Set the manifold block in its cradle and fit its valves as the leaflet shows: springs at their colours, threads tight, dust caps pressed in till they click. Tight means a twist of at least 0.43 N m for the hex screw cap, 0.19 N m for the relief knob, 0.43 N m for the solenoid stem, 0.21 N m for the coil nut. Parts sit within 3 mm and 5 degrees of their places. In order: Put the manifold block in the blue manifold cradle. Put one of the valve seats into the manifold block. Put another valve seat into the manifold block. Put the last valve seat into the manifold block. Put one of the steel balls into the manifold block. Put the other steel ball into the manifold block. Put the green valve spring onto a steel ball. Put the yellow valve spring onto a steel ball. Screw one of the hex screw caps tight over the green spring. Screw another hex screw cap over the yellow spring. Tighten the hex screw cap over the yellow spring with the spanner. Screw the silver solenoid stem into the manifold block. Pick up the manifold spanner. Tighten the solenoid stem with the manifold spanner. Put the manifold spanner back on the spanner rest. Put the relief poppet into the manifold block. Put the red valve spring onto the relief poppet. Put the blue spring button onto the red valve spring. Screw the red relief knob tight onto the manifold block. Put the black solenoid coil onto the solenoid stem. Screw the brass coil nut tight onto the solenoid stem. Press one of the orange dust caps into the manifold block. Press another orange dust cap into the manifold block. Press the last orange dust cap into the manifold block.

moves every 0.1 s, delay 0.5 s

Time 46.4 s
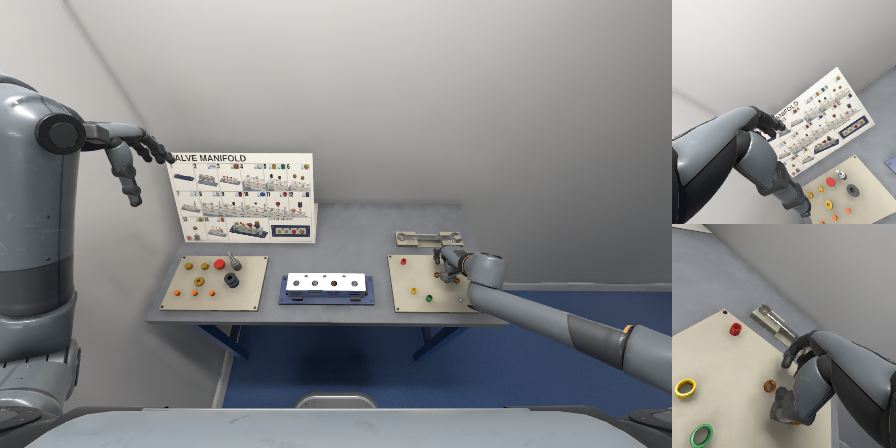C552 R584679347500600500500500600016t517524608i526569609m506543575r487540567e619584253 L411580342500600499500499400096t517513622i529394623m506393625r482393621e395599262 E500552

R500507500
R500506500
hold
hold
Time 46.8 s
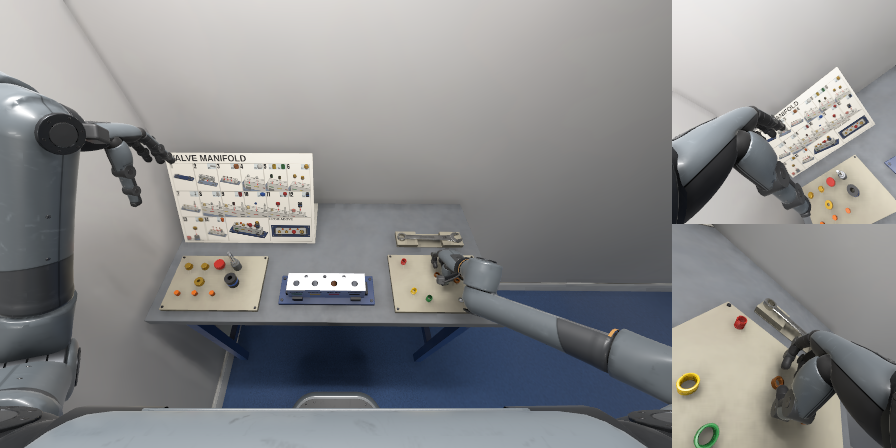C552 R584685347500600500500500600012t518527607i526566608m506544575r487540566e617588253 L411580342500600499500499400096t517513622i529394623m506393625r482393621e395599262 E500552

hold
R500499500
R500497499
hold
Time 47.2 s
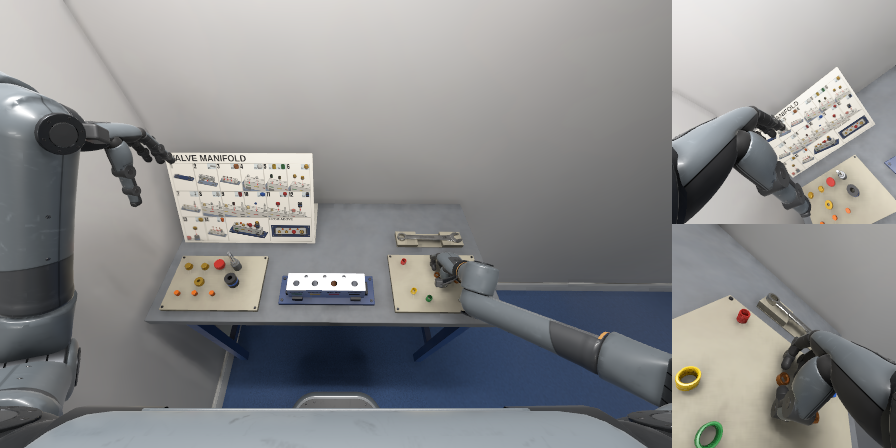C552 R584688347500600500500500600013t517526607i526567609m506544575r487540567e615591253 L411580342500600499500499400096t517513622i529394623m506393625r482393621e395599262 E500552

hold
hold
Rt500505500i500495500
hold
Ri500495499
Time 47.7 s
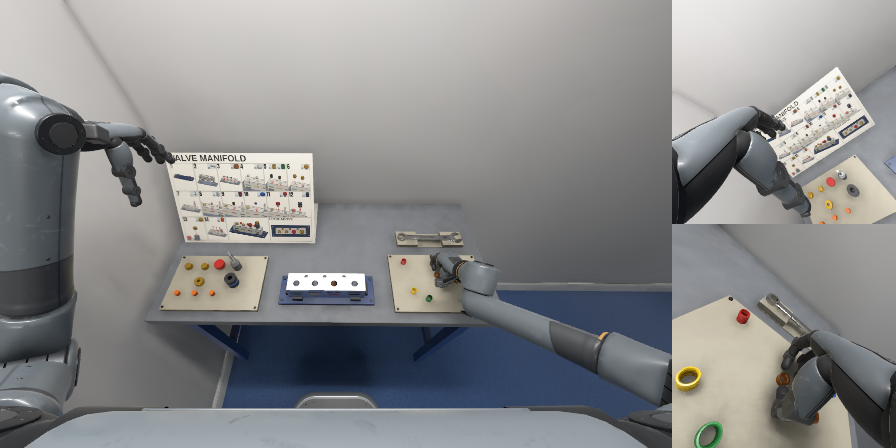C552 R584687347500600500500500600013t517526607i526567609m506544575r487540567e615591253 L411580342500600499500499400096t517513622i529394623m506393625r482393621e395599262 E500552

Ri500495500
Rt500501500i500495500
Rt500499499i500499499m500500499
Rt501503498i500497497m500500497r500500498
R500500500t501507497i499494496r500500497
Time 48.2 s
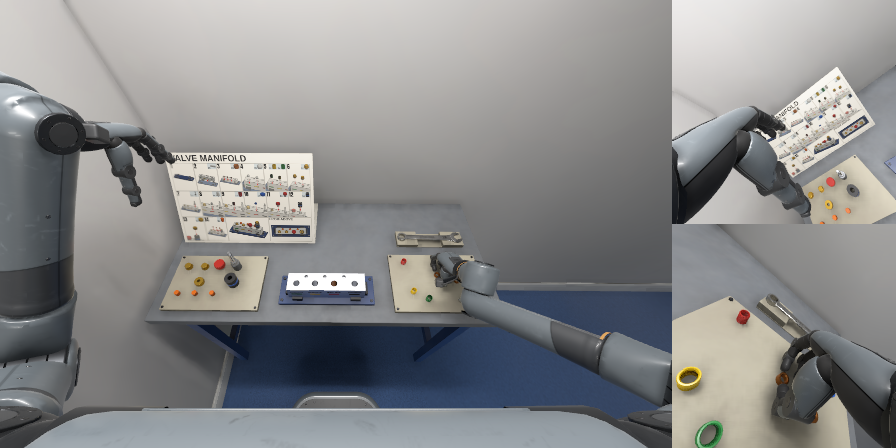C552 R584687346500600500500500600009t517528607i526564609m506544575r487540567e615590253 L411580342500600499500499400096t517513622i529394623m506393625r482393621e395599262 E500552

Rt501508497i499493496m500500497r500500497
Rt501509497i499491496m500500497r500500497
R500498500m500500497r500500497
R500494500m500500497r500500497
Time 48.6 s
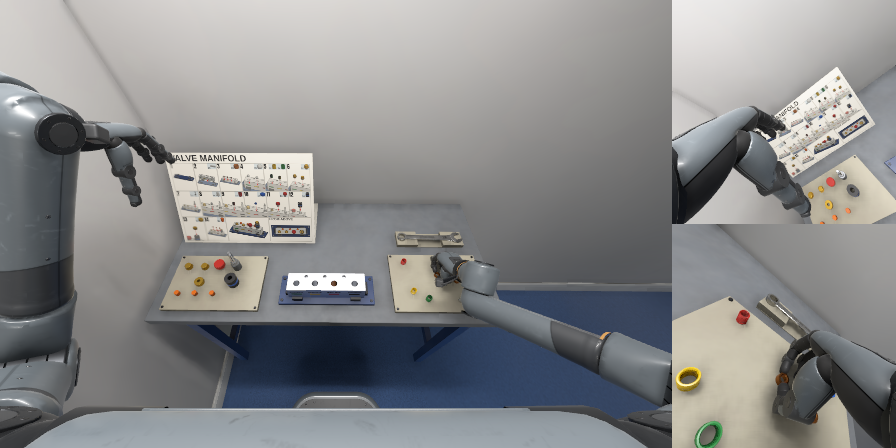C552 R584687347500600500500500600006t517529608i525559609m506544575r487540567e615590253 L411580342500600499500499400096t517513622i529394623m506393625r482393621e395599262 E500552

R500490500t502509497i499490495m500500497r500500497
R499489500m500500497r500500497
R496486500
R488480499m500500497r500501498e507487503
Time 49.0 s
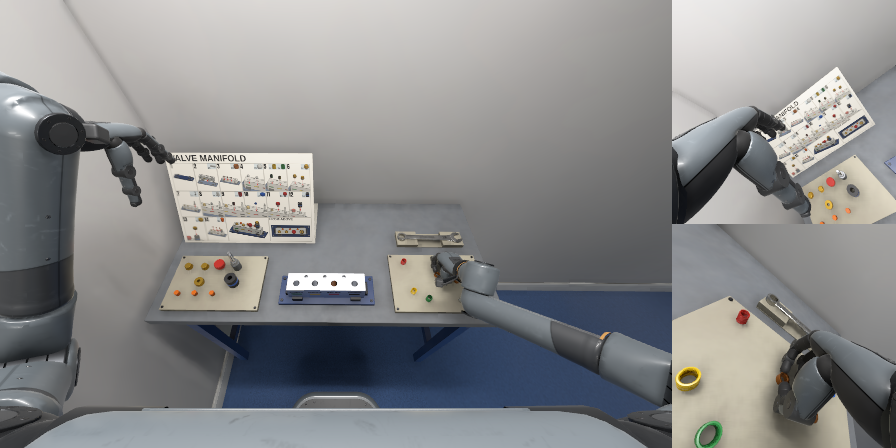C552 R584687346500600500500500600004t517531606i525559608m506544571r487540563e615590253 L411580342500600499500499400096t517513622i529394623m506393625r482393621e395599262 E500552

R475479497
R460485494
R449490493m500501499r500501499
R446491493
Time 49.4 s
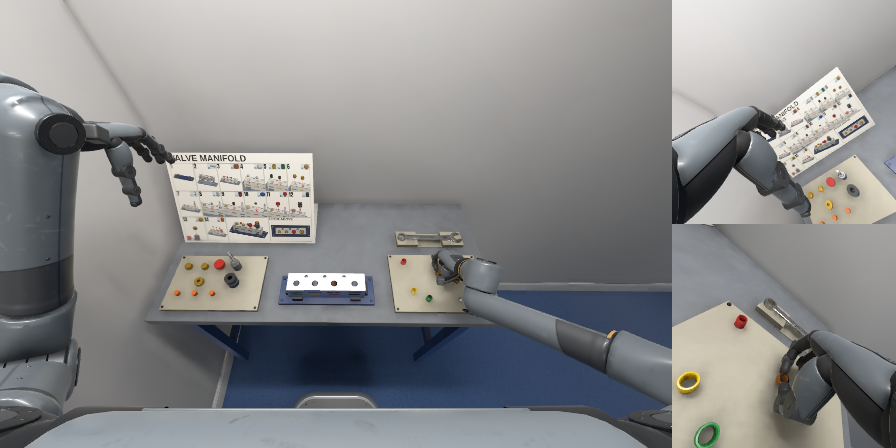C552 R584684346500600500500500600004t517531607i525559609m506544568r487541560e617588253 L411580342500600499500499400096t517513622i529394623m506393625r482393621e395599262 E500552

R446490493e486516511
R446490493e484516513
R446491493e481519513
R446491492
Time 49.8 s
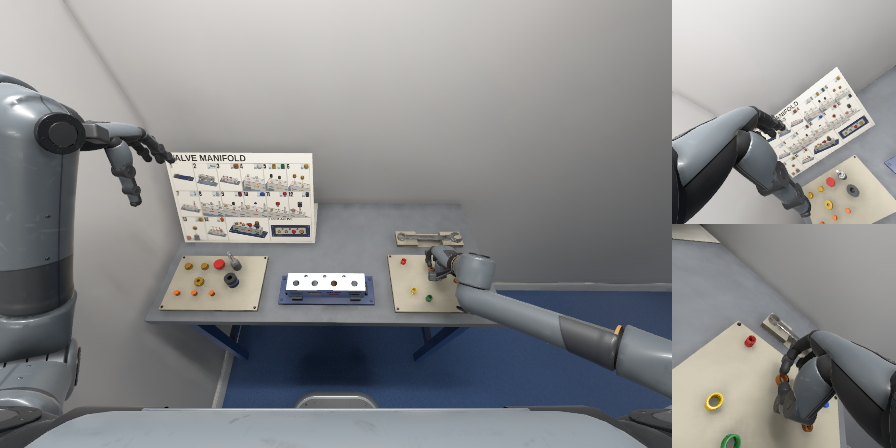C552 R573676345500600501500499600004t517531607i525559609m506544564r487541558e618586253 L411580342500600499500499400096t517513622i529394623m506393625r482393621e395599262 E500552

R446492492
R445494493
R445497493e467520516
R445499493e465518517
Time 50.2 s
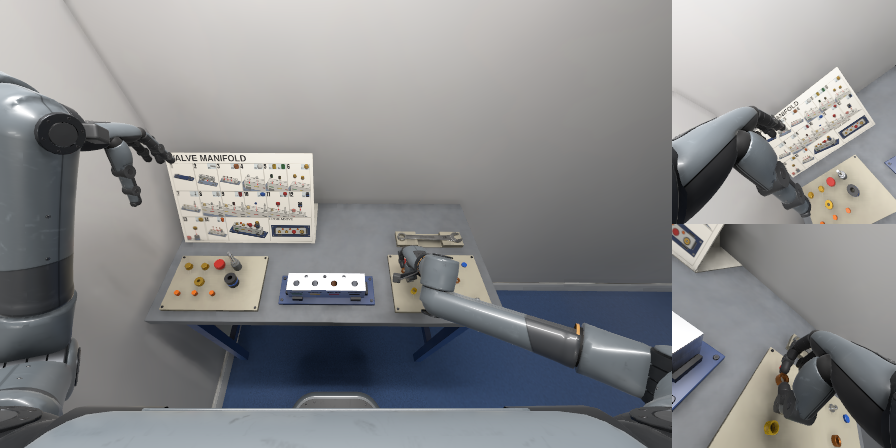C552 R550672342500600501500499600004t517531607i525558609m506545564r487542557e612593257 L411580342500600499500499400096t517513622i529394623m506393625r482393621e395599262 E500552

R446500493e462517515
R446500493e460516513
R447500493e459513512
R449500493e459510511
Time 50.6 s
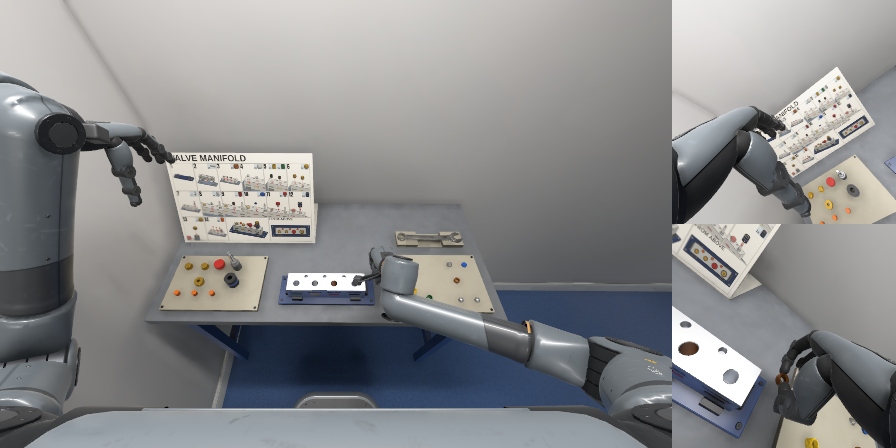C552 R527668339500600500500500600004t517531607i525558609m506545564r487542557e601603263 L411580342500600499500499400096t517513622i529394623m506393625r482393621e395599263 E500552

R459502494e466507508
R474507496
R488509498
R496506499
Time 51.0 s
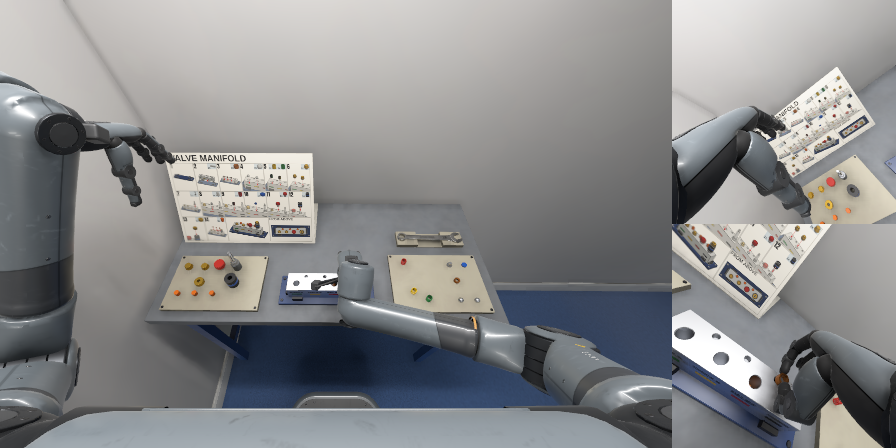C552 R503668336500600500500500600004t517531607i525558609m506545564r487542557e584611269 L411580342500600499500499400096t517513622i529394623m506393625r482393621e395599262 E500552

R500503500
R501503500
hold
hold
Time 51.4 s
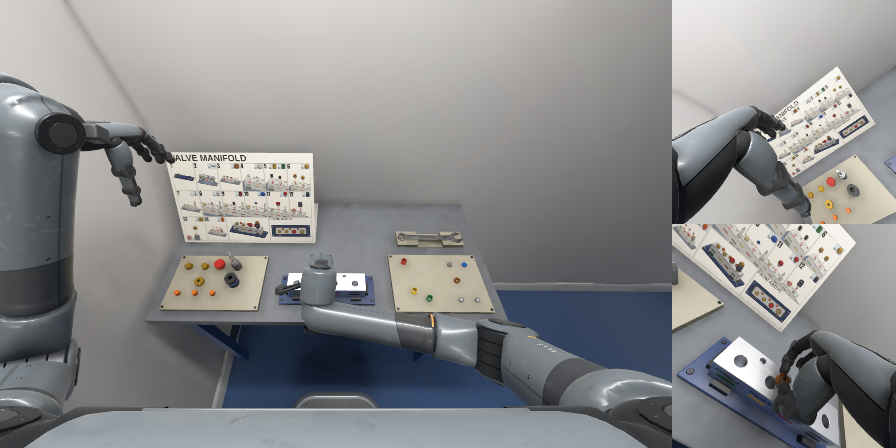C552 R486670333500600500500500600004t517531607i525558609m506545564r487542557e570614273 L411580342500600499500499400096t517513622i529394623m506393625r482393621e396599262 E500552

hold
hold
hold
hold
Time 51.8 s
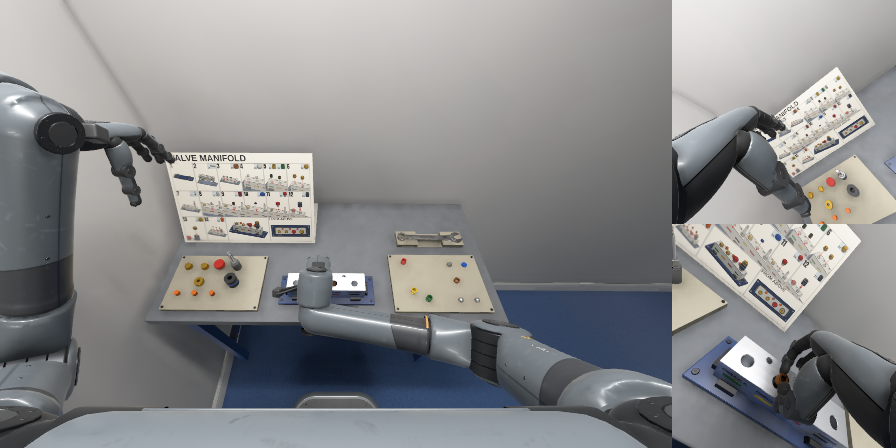C552 R484672333500600500500500600004t517531607i525558609m506545564r487542557e568614273 L411580342500600499500499400096t517513622i529394623m506393625r482393621e395599263 E500552

hold
R500501499
R500502499
hold
R500501500
R500501500
R500502500
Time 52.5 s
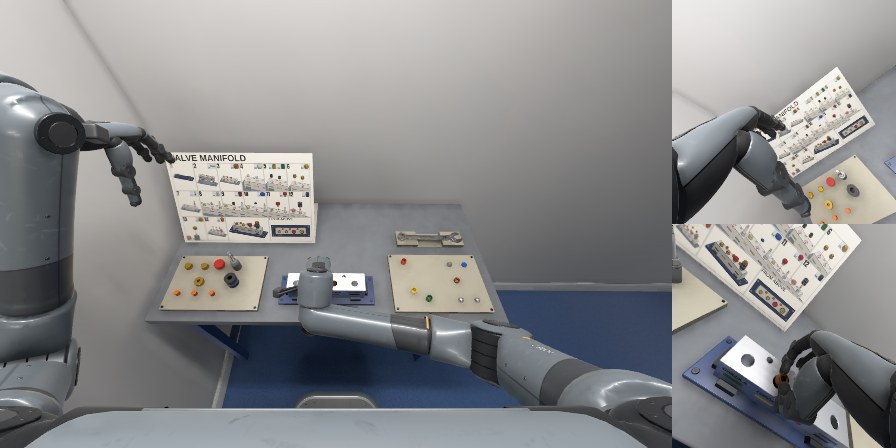C552 R485672333500600500500500600004t517531607i525558609m506545564r487542557e568614273 L411580342500600499500499400096t517513622i529394623m506393625r482393621e395599263 E500552

R501502500
R501501501
R501501501
R500501500
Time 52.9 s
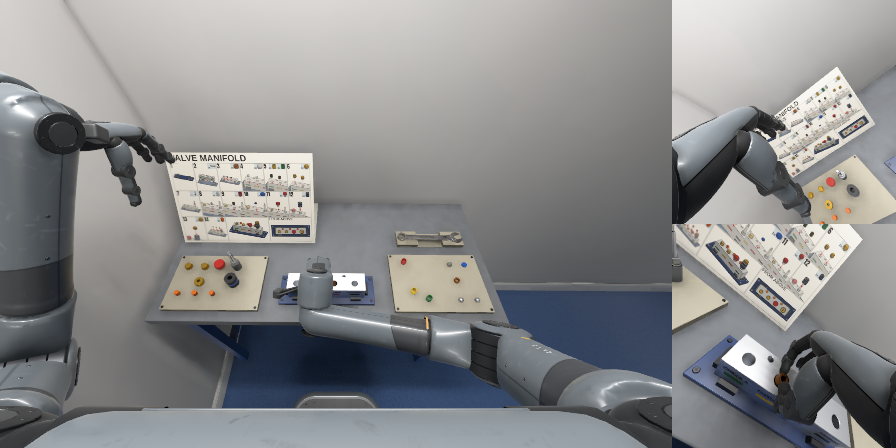C552 R485673333500600500500500600004t517531607i525558609m506545564r487542557e568614273 L411580342500600499500499400096t517513622i529394623m506393625r482393621e395599263 E500552

hold
R500501500
R500501500
hold
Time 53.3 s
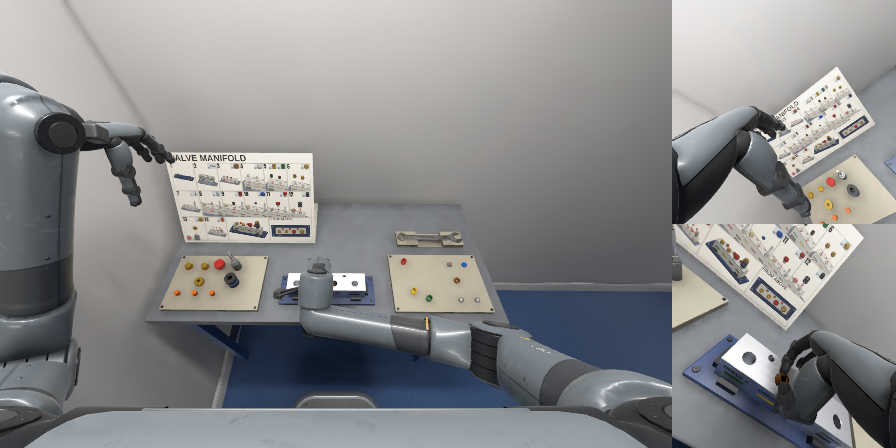C552 R485673333500600500500500600004t517531607i525558609m506545564r487542557e568614272 L411580342500600499500499400096t517513622i529394623m506393625r482393621e395599263 E500552

R500501499
hold
hold
Rt501505498i499495497
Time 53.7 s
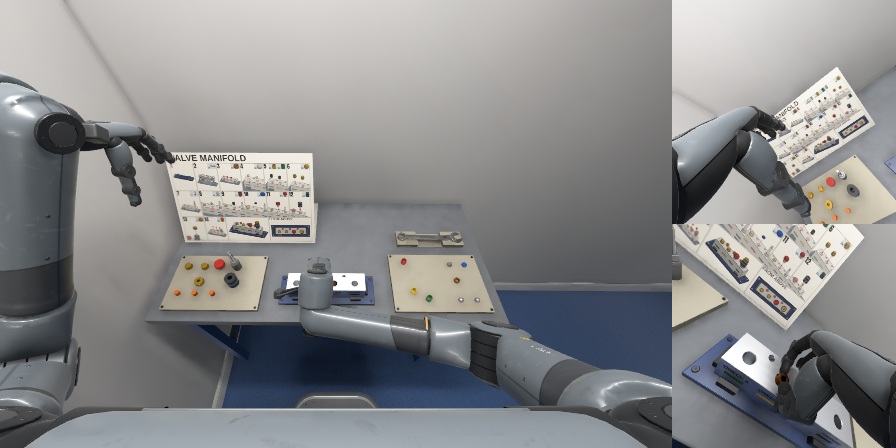C552 R485674333500600500500500600004t517531607i525558609m506545564r487542557e568614272 L411580342500600499500499400096t517513622i529394623m506393625r482393621e395599263 E500552

Rt500500499i500499500
Rt500499500i500501500
Rt500498500i500502500
Rt500498500i500503500
Rt500497500i500504500
Rt500493501i501511501m500499504r500499504
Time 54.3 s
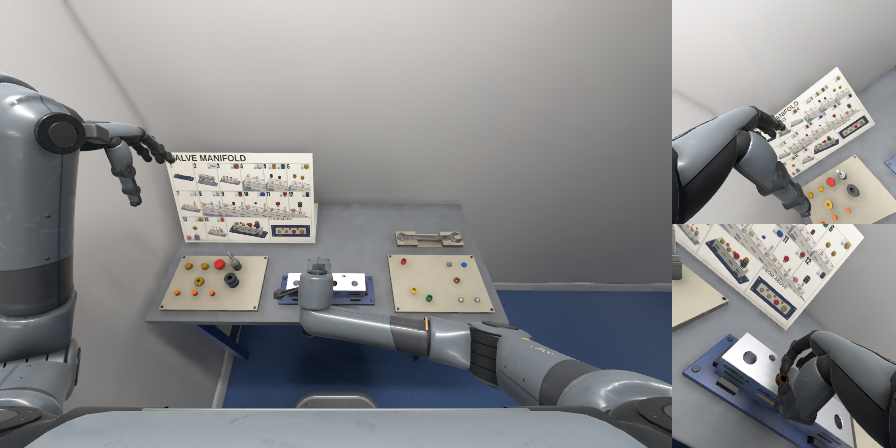C552 R485674333500600500500500600004t517531607i525559609m506545564r487542557e568615272 L411580342500600499500499400096t517513622i529394623m506393625r482393621e395599263 E500552

Rt500496501i501511501m500499507r500499505
Rt501498500i501510500m500499507r500499505
Rt501500500m500500506r500499505
Rm500500504r500499505
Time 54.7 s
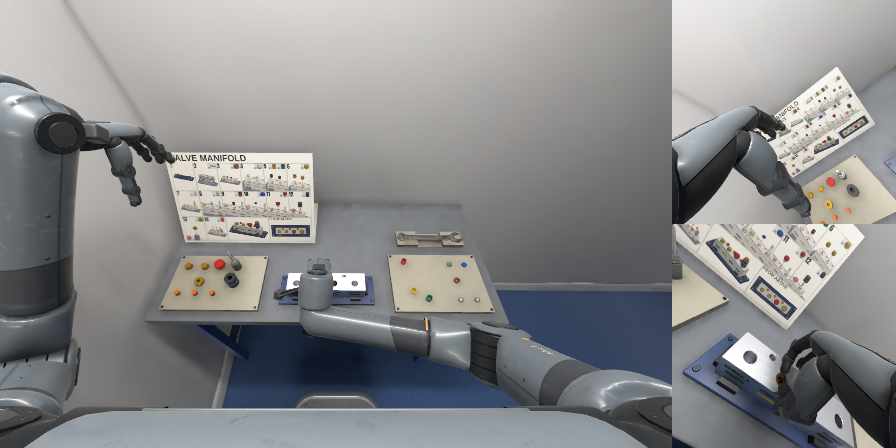C552 R485674333500600500500500600007t517529607i525560608m506545564r487542557e568615272 L411580342500600499500499400096t517513622i529394623m506393625r482393621e395599263 E500552

Rt500503500i500498500
Rt500507499i499493499m500500499r500500499
Rt501510497i499489497m500500497r500500497
R500499500
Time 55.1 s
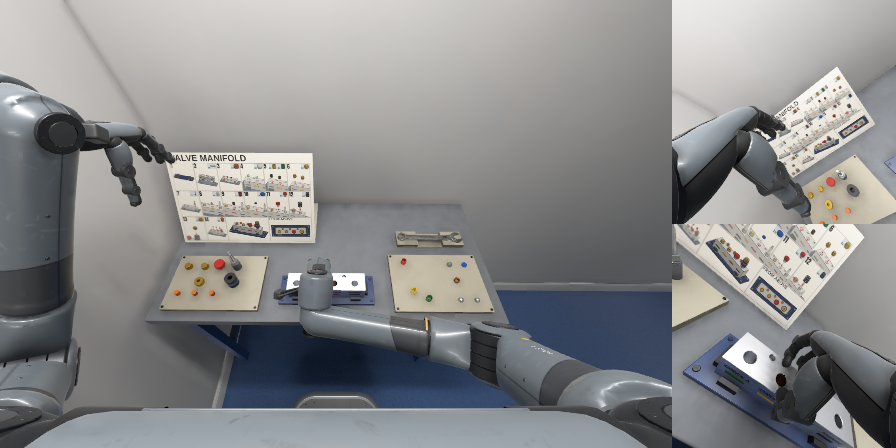C552 R485674333500600500500500600017t517524607i526572608m506543571r487541562e568615272 L411580342500600499500499400096t517513622i529394623m506393625r482393621e395599263 E500552

R500496500t500494501i500503502m500500503r500500502
R503491501r500500503
R507486501
R517486501500502500500
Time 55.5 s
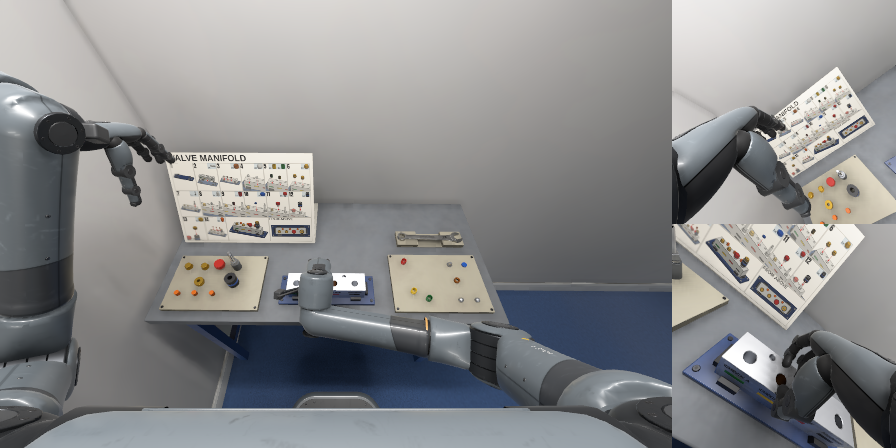C552 R485674333500600500500500600011t517528607i526568608m506544573r487540565e568615272 L411580342500600499500499400096t517513622i529394623m506393625r482393621e395599263 E500552

R532492502500504500500e525496494
R545498502500506500500e533494491
R551500503500507500500e535492487
R552500503499507500500e535491485
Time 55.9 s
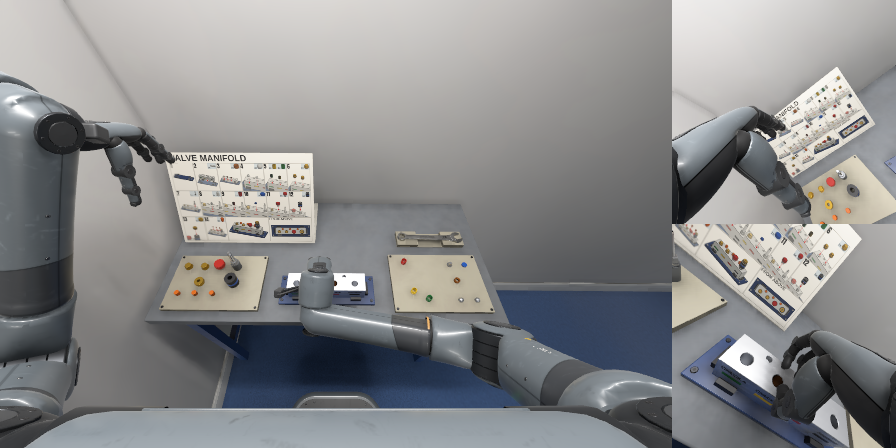C552 R486671333500600500500500600013t518526607i526568609m506543575r487540566e569614272 L411580342500600499500499400096t517513622i529394623m506393625r482393621e395599263 E500552

R552500504500506500500e534490485
R552500504500506500500e532488484
R552500504500507499500e530486484
R552502504500507499500e528485484
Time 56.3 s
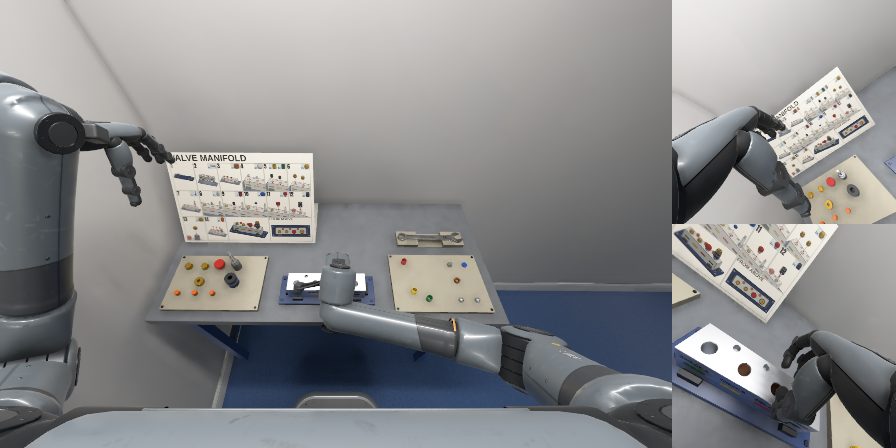C552 R501668334500600501506499600015t518524607i526569609m506544575r487540566e579613270 L411580342500600499500499400096t517513622i529394623m506393625r482393621e395599262 E500552

R553504503500507500500e527484484
R553504503500506500500
R552504504500506500500
R552504504500507500500
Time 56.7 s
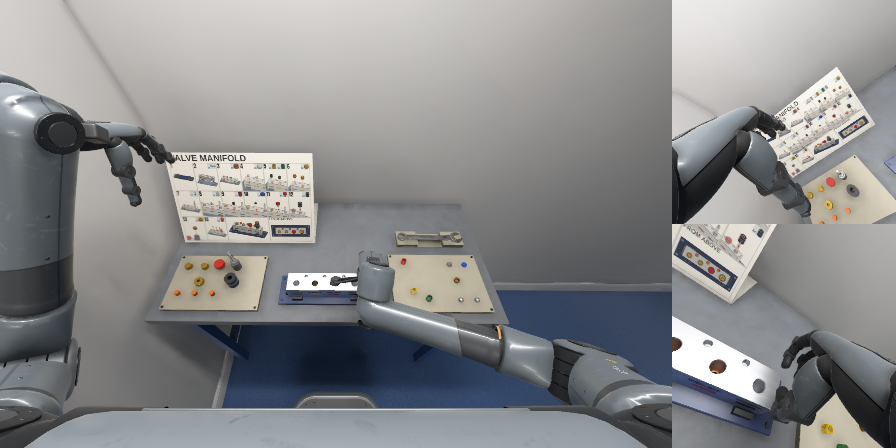C552 R523668336499600500516500599015t518524607i526569609m506544575r487540566e594608263 L411580342500600499500499400096t517513622i529394623m506393625r482393621e395599262 E500552

R552504503500507499500e519482488
R552505503500507499500e518481490
R553504504500507500500
R552504503500506500500
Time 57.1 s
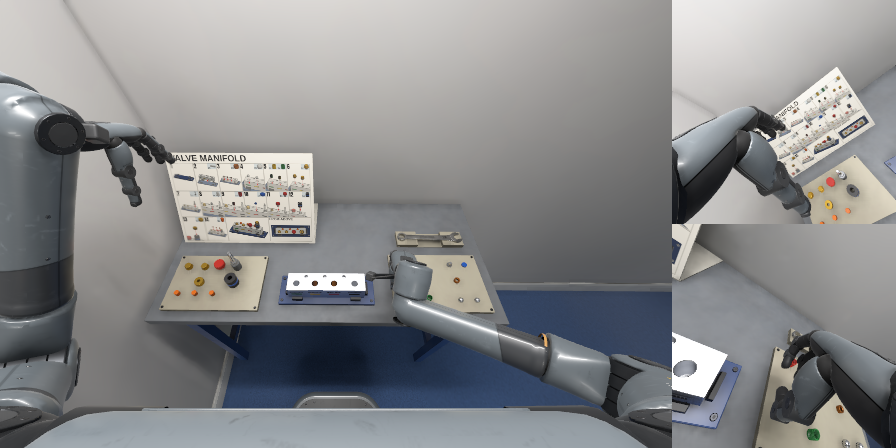C552 R543670337500600500524500597015t518524607i526569609m506544575r487540566e606601256 L411580342500600499500499400096t517513622i529394623m506393625r482393621e395599262 E500552

R552504504500506500500
R550505503500506500500e509485494
R548504503500506500500e508486496
R538507502500505499500e504494497
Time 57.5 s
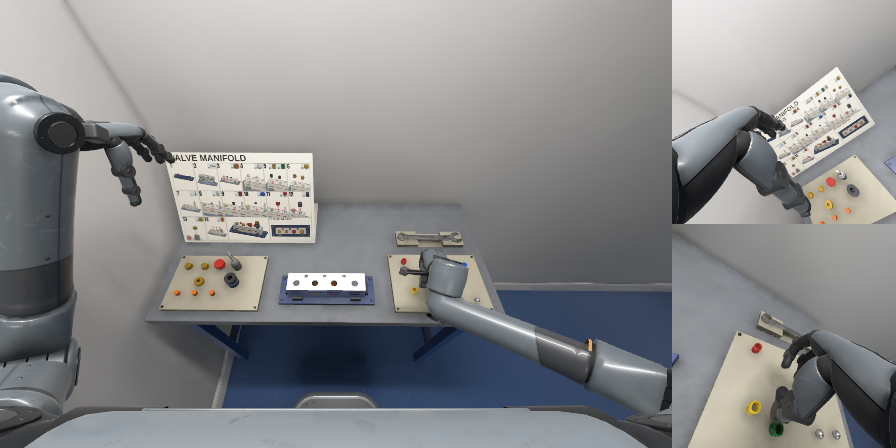C552 R568672339500600500535500594015t518524607i526569609m506544575r487540566e614593250 L411580342500600499500499400096t517513622i529394623m506393625r482393621e395599263 E500552

R523513502500503499500e499503499
R510513501501502500500e496507500
R503507500
hold
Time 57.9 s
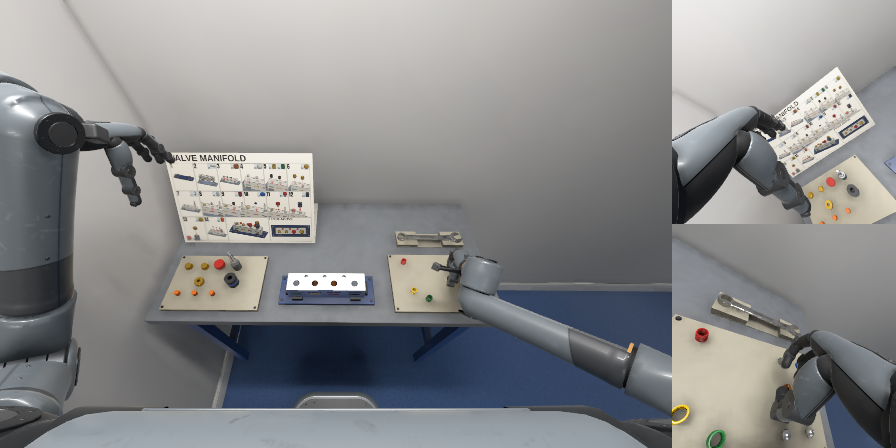C552 R588674341499600500543500590015t518524607i526569609m506544575r487540566e619587246 L411580342500600499500499400096t517513622i529394623m506393625r482393621e395599263 E500552

hold
hold
hold
R499508500t500502500i500498500
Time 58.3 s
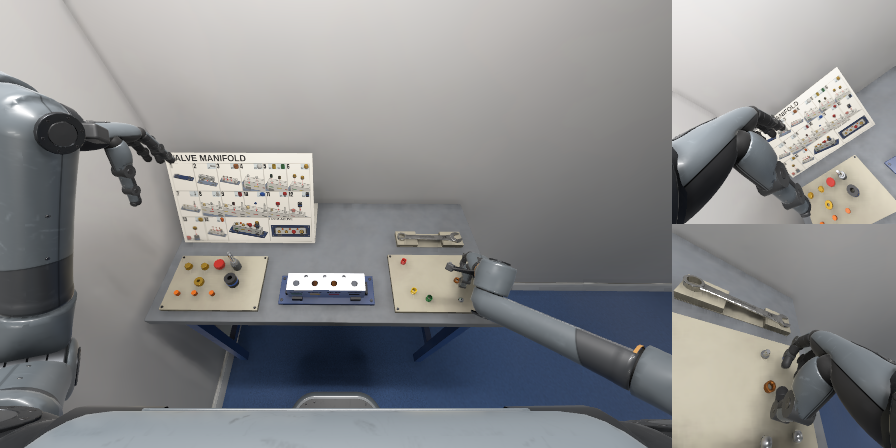C552 R599679341499600500548500588015t518524607i526569609m506544575r487540566e619586246 L411580342500600499500499400096t517513622i529394623m506393625r482393621e395599262 E500552

R498516499i500498499m500500499
R498518499i500499500m500501500
R499515499t500502499i500497499m500500499
R500512499t500500501i500500501m500500501
R500510499t500502500i500497500m500500499r500500499
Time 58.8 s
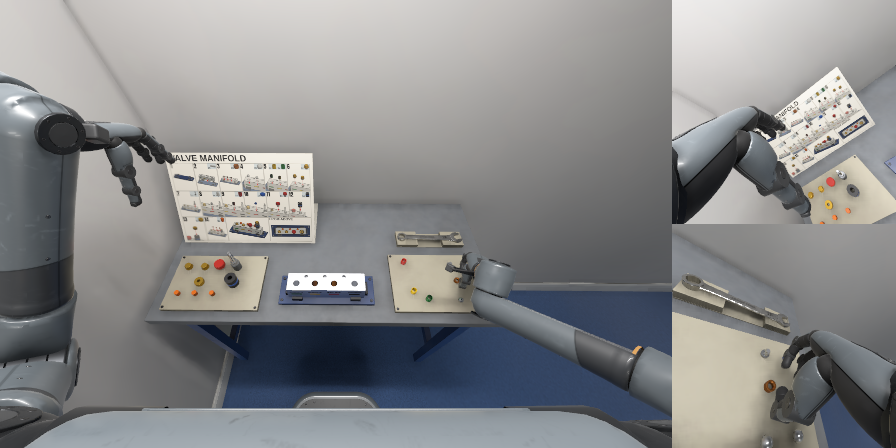C552 R600679341500600501548500588015t518524607i526569609m506544575r487540566e619587246 L411580342500600499500499400096t517513622i529394623m506393625r482393621e395599262 E500552

Rt500499501i500501501m500500501r500500501
R500502500i500501500r500500501
hold
Ri500502501
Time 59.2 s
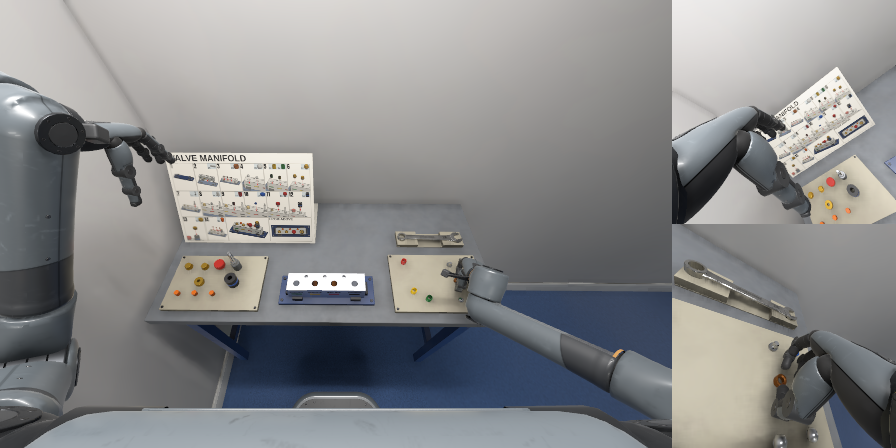C552 R599686341500600500548500588011t518527607i526566608m506544575r487540566e616591246 L411580342500600499500499400096t517513622i529394623m506393625r482393621e395599262 E500552

Rt499498501m500500499
Ri500502501
R500501500t499497501
R500499500
R500498500i500502501
R500498500t500499500i500501500
Rt500501500i500499500
hold
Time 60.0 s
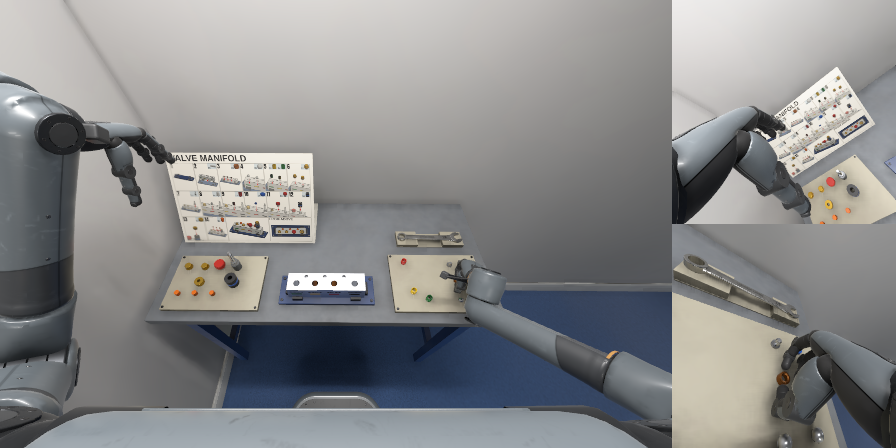C552 R599688341500600501548499588012t517527607i526566609m506544575r487540567e615593246 L411580342500600499500499400096t517513622i529394623m506393625r482393621e395599263 E500552

hold
Rt500505500i499495500
Ri499494500
Ri499494499
